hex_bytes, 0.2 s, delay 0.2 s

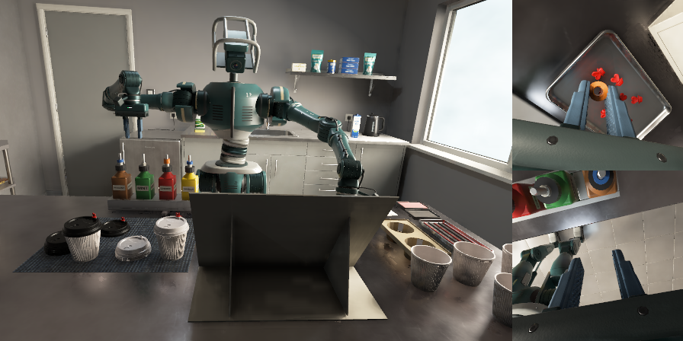R -468 205 1154, 0 100 0, -100 0 -7, 36. L 282 431 819, -7 96 -28, -77 -23 -59, 20. Base. Camera 467, 1 27 96, 100 -5 0

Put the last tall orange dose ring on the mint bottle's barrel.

800800800800800800ACE81A82177B800800800FE6800800800
